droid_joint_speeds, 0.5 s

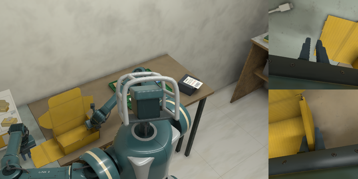R joints 95 16 -120 106 -126 69 -70, 479 -50 23, 50 -7 -86, -13 -99 0, 9. L joints 86 53 -98 84 -91 78 -154, 510 333 45, 0 0 -100, -8 -100 0, 15. Torso joints 378. Base. Camera -440 546 1274, 53 -53 -66, -68 -73 5

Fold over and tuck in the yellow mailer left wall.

[0.00, -0.01, 0.00, 0.00, 0.00, 0.00, 0.00, 1.00, -0.03, -0.01, -0.01, -0.05, 0.00, -0.03, -0.12, 0.86, 0.000, 0.000, 0.000, 0.000]
